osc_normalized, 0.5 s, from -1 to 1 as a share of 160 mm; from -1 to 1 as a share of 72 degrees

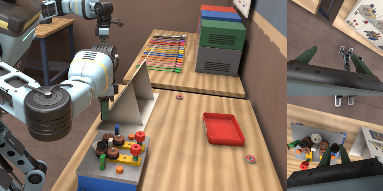R 417 -188 164, 1 0 -100, -14 99 0, 26. L 411 381 208, 0 0 -100, 0 -100 0, 110. Base. Camera 426 -1023 654, 13 89 -45, 99 -12 6

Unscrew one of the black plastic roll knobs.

[-0.012, 0.051, -0.335, 0.002, 0.000, -0.560, 1.00, 0.000, 0.000, 0.000, 0.000, 0.000, 0.000, -1.00, 0.000, 0.000, 0.000]
